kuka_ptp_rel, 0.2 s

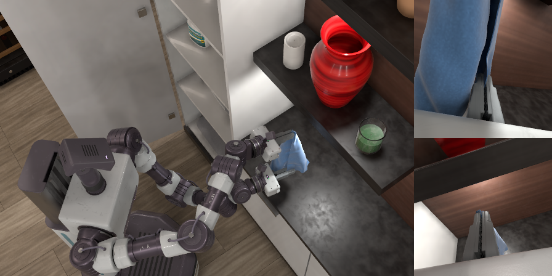R joints 101 -12 -74 68 -40 -38 -72, 655 303 451, 75 61 -26, 63 -78 0, 2. L joints 24 -4 -16 101 56 -24 -26, 675 288 217, 84 54 -1, 54 -84 0, 2. Torso joints 532. Camera 685 -598 2037, -17 46 -87, 98 19 -9

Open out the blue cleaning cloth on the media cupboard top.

R: PTP_REL {A1 0.92, A2 -0.32, A3 0.87, A4 -0.99, A5 -0.96, A6 0.60, A7 0.06}
R: GRIP(0.0)
L: PTP_REL {A1 0.73, A2 -0.24, A3 0.07, A4 0.86, A5 0.61, A6 -0.88, A7 -1.52}
L: GRIP(0.0)
SET_torso({t1 -9.3})
